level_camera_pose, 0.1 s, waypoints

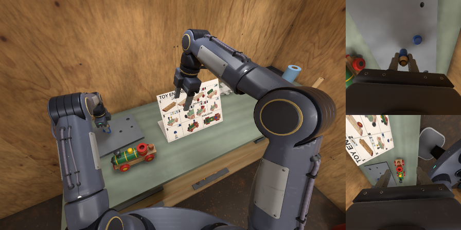R 35 381 441, -16 99 -7, 41 0 -91, 72. L -394 684 545, 0 100 0, -20 0 98, 24. Base. Camera 771, 0 72 69, 100 0 0
R509595360484599493541500409072 L402671386500600500480500598024 B500500500

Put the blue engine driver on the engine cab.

R509595360485599493542500409072 L401670386499600500480500598001
